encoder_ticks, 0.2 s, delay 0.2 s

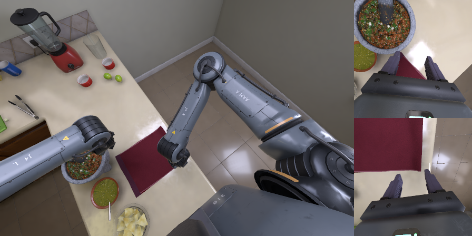R joints 82 12 -122 124 -66 -25 11, 236 -65 111, 1 0 -100, 13 -99 0, 59. L joints 100 22 -122 107 -74 -22 32, 503 185 217, 37 27 -89, 60 -80 0, 66. Torso joints 727. Base. Camera 205 -33 839, 29 -21 -93, -59 -81 0
2977,2184,661,3461,1301,1758,2177,59,3191,2301,661,3267,1201,1797,2413,66,727,0,0,2048

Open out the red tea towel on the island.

2938,2190,645,3420,1321,1732,2224,59,3159,2176,675,3197,1239,1863,2371,63,727,0,0,2048
